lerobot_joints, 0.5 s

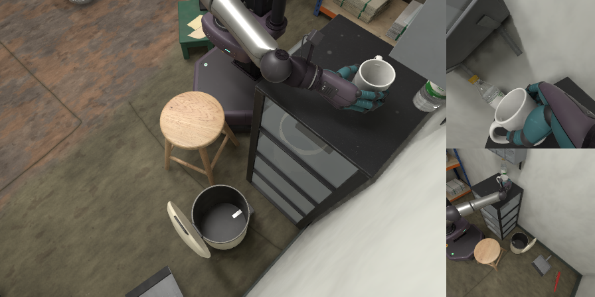R joints -28 43 56 66 42 44 -2, 196 635 977, -91 34 -26, 35 94 0, 69, tips 15 6 125, 21 90 125, 4 91 125, -13 91 121, -28 88 109. Torso joints 368. Camera 736 711 1565, -25 -32 -91, -72 70 -4
{"j1.pos": -28.1, "j2.pos": 43.5, "j3.pos": 56.3, "j4.pos": 66.4, "j5.pos": 41.6, "j6.pos": 43.9, "j7.pos": -1.7, "grip.pos": 72, "thumb_x.pos": 15.4, "thumb_y.pos": 6.2, "thumb_z.pos": 124.5, "index_x.pos": 21.0, "index_y.pos": 89.9, "index_z.pos": 125.3, "middle_x.pos": 3.8, "middle_y.pos": 91.4, "middle_z.pos": 125.1, "ring_x.pos": -12.5, "ring_y.pos": 90.7, "ring_z.pos": 121.4, "little_x.pos": -27.5, "little_y.pos": 88.4, "little_z.pos": 109.5, "t1.pos": 368.5}

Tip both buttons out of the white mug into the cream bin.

{"j1.pos": -20.1, "j2.pos": 39.7, "j3.pos": 55.7, "j4.pos": 69.1, "j5.pos": 43.7, "j6.pos": 40.9, "j7.pos": -0.6, "grip.pos": 57, "thumb_x.pos": 17.2, "thumb_y.pos": 42.4, "thumb_z.pos": 118.4, "index_x.pos": 20.9, "index_y.pos": 71.2, "index_z.pos": 124.6, "middle_x.pos": 4.0, "middle_y.pos": 80.7, "middle_z.pos": 124.3, "ring_x.pos": -12.7, "ring_y.pos": 84.8, "ring_z.pos": 121.4, "little_x.pos": -27.4, "little_y.pos": 88.3, "little_z.pos": 109.7, "t1.pos": 368.6}
